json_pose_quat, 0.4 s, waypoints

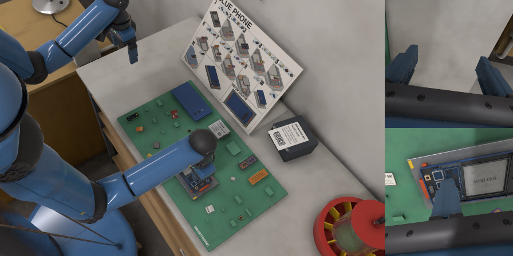R 449 -279 42, 0 0 -100, 7 100 0, 0. L 519 216 132, 2 0 -100, 0 100 0, 94. Base. Camera 125 -563 1069, 35 36 -86, 78 -63 6
{"right": {"position": [0.449, -0.279, 0.042], "rotation": [0.000, -0.033, -0.999, 0.002], "gripper": 0.000}, "left": {"position": [0.519, 0.216, 0.132], "rotation": [0.008, 0.000, 1.000, 0.001], "gripper": 0.094}, "base": [0.000, 0.000, 0.000]}

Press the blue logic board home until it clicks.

{"right": {"position": [0.449, -0.279, 0.043], "gripper": 0.020}, "left": {"position": [0.520, 0.216, 0.132], "rotation": [0.007, 0.000, 1.000, 0.001]}}
